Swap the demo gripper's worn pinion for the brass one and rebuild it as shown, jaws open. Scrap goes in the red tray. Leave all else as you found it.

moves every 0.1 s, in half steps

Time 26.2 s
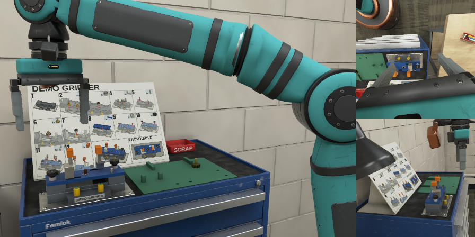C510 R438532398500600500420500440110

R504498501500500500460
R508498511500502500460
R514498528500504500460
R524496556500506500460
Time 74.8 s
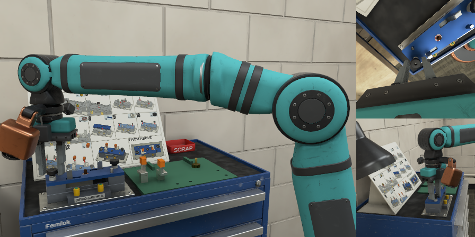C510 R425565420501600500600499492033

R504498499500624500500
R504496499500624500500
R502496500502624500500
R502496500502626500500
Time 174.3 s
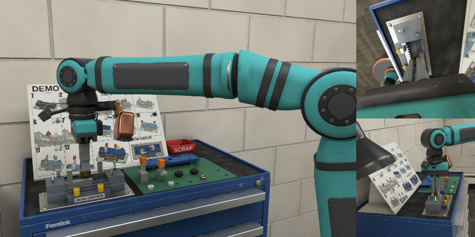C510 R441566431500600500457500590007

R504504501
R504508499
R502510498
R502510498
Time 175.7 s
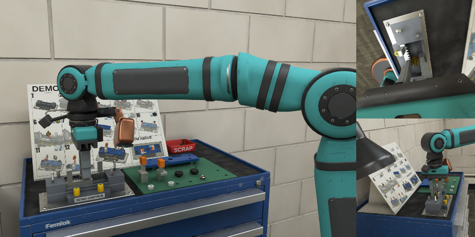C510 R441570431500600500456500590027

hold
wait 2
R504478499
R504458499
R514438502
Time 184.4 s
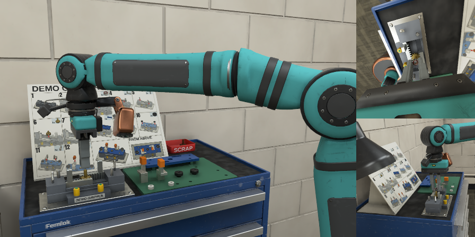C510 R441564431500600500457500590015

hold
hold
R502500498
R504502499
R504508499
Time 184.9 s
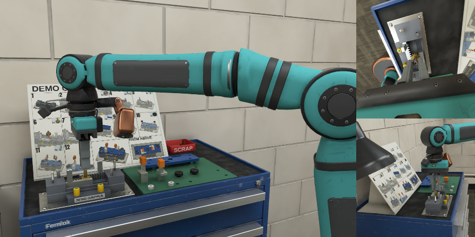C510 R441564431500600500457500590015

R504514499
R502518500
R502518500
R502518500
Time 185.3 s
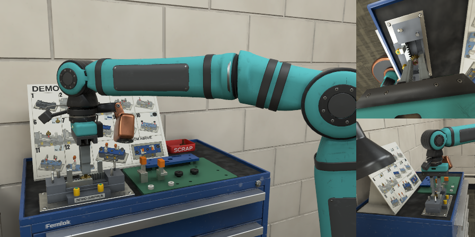C510 R441568431500600500457500590015

R504518499
R504512499
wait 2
R502496500
R500494500
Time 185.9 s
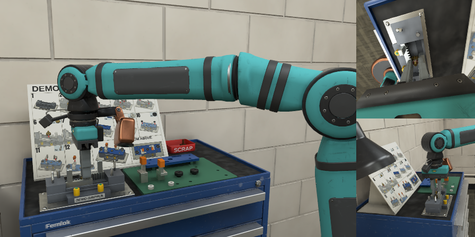C510 R441570431500600500457500590015

R500496500
R502500500
hold
hold
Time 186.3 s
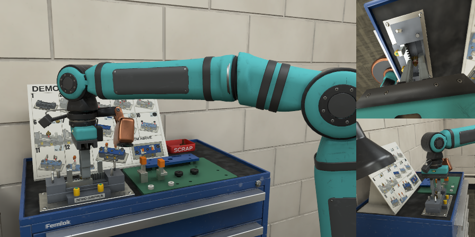C510 R441570431500600500457500590015

R504496499
R504494499
R504496499
R502498498
R502500500
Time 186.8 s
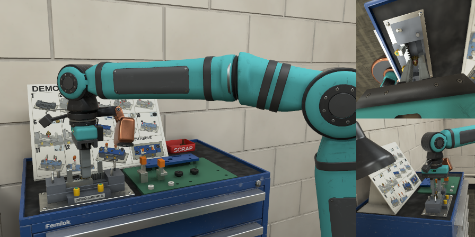C510 R441570431500600500457500590015

R502500500
hold
hold
R502498500500500500521
hold
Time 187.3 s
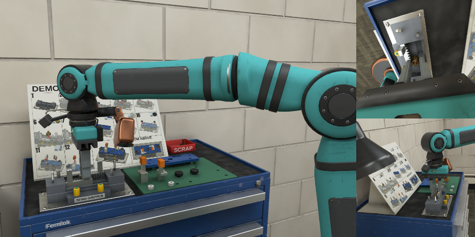C510 R441570431500600500457500590032

hold
R504498499
hold
hold
hold
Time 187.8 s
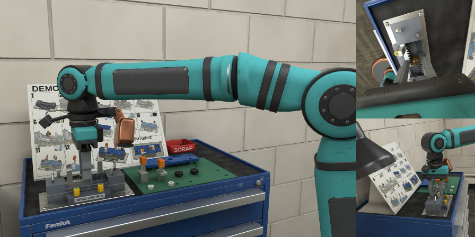C510 R441570431500600500457500590036

R502476500
R504456501
R513436510
R525432522
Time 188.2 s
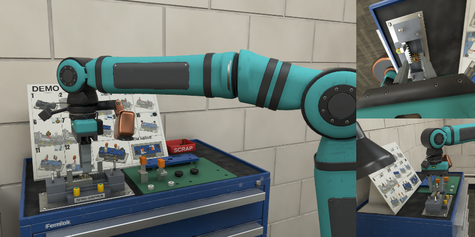C510 R442565432500600500457500590036

R549446548
R572464572
R588484588
R593492595
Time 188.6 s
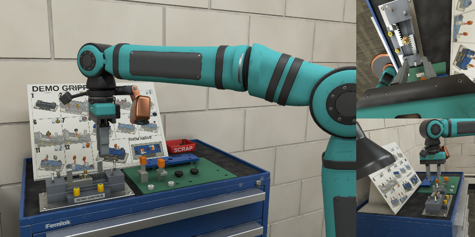C510 R452557443500600500457500590036

R593498595
R595498595
R593500595
R594498597
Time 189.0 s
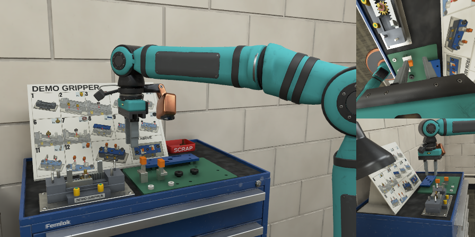C510 R469557460500600499456501590036

R592500597
R593504595
R589520591
R582538583
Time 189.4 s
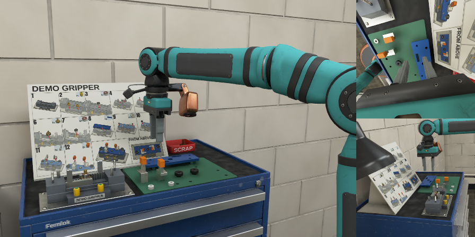C510 R485558477500600499456501590036

R561560562
R539572538
R518564517
R507546505
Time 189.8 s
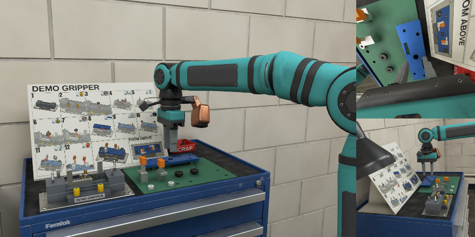C510 R493570486500600499457501590036

R502522498
R500508498
hold
hold
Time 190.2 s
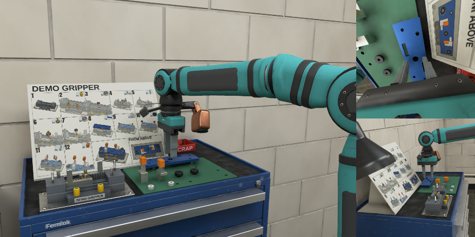C510 R493573486500600500457500590036

hold
hold
hold
hold
R500498498
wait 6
R500498498500500500532
hold
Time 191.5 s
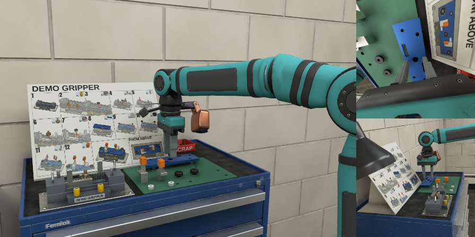C510 R493573486500600500457500590046

hold
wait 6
R502498498
R502508498
R502518498
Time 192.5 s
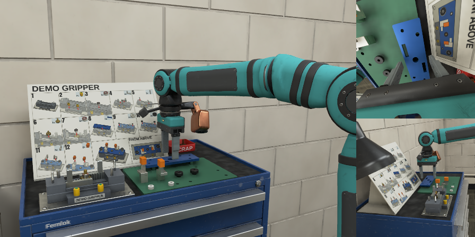C510 R493573486500600500457500590068

R502526498
R502526498
R502518498
hold
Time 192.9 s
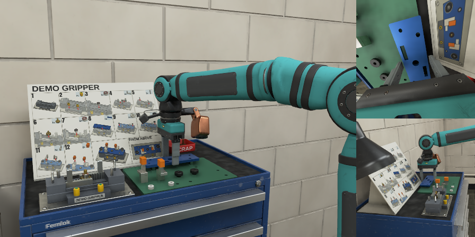C510 R493578486500600500457500590068

hold
hold
R500496498500500500460
R500496498500500500460
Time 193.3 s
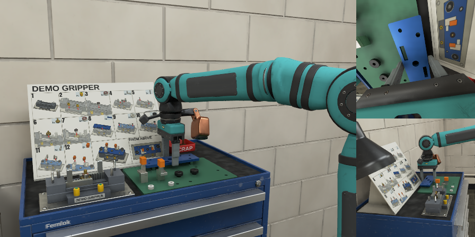C510 R493579486500600500457500590060

R500498498500500502490
R502498498500500502490
R502498498500500500490
hold
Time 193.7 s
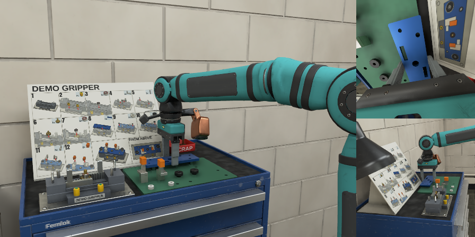C510 R493579486500600500457500590060

hold
hold
R502486500
R500470498
R495436493
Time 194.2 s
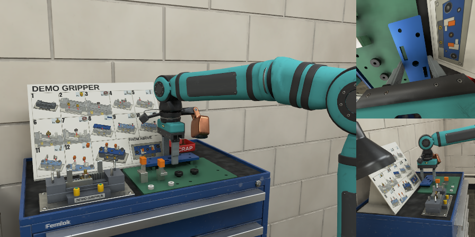C510 R493577486500600500457500590060

R487408482
R467398463
R450410444
R431440425
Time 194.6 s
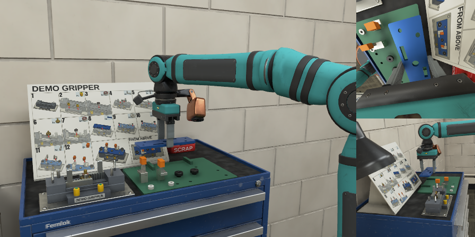C510 R488561480501600500457500590060

R422466415
R417486410
R415494408
R415498408
